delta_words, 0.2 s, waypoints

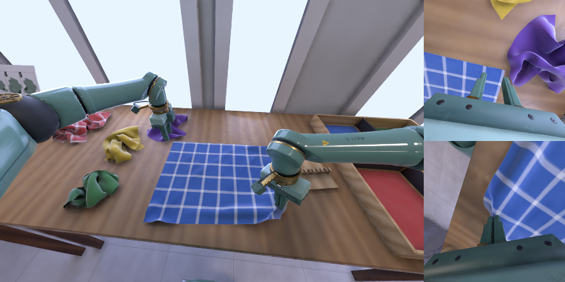R 208 441 171, 18 96 -21, -62 27 73, 2. L -188 412 451, 0 100 0, 8 0 100, 34. Base. Head 5 45. Camera 494, 0 71 71, 100 0 0

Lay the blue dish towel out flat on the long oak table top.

R up 1 away 1 tipnear 7 tipright 6 open 3 L right 0 B500500500 E500500
